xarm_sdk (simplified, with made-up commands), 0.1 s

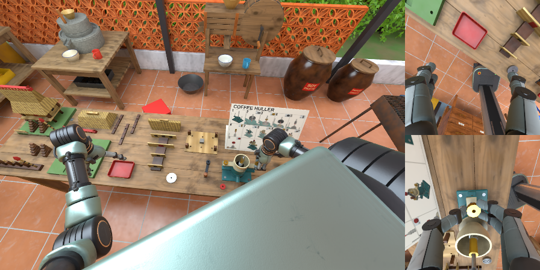R 275 -423 918, -1 0 -100, -86 52 0, 15, tips 0 -16 144, 12 15 145, -12 16 146. L 544 237 1011, 0 0 -100, 0 -100 0, 126, tips 0 75 145, 12 -74 147, -12 -74 147. Base. Head -26 57. Camera 115 -32 1680, 48 -23 -84, -44 -90 0
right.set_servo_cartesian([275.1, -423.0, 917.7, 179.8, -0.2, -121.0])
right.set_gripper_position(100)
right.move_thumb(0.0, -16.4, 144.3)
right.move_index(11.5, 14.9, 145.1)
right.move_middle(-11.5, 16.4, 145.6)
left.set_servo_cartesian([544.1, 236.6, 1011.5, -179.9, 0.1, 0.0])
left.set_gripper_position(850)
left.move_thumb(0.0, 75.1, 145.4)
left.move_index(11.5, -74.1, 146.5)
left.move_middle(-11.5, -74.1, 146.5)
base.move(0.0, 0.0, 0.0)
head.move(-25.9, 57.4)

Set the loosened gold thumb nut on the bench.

right.set_servo_cartesian([276.6, -422.4, 920.8, 179.7, -0.2, -121.0])
right.set_gripper_position(2)
right.move_thumb(0.0, -3.3, 138.8)
right.move_index(11.5, 7.2, 142.2)
right.move_middle(-11.5, 7.6, 142.0)
left.set_servo_cartesian([544.5, 236.5, 1011.4, -179.9, 0.1, 0.0])
base.move(0.1, 0.1, 0.0)
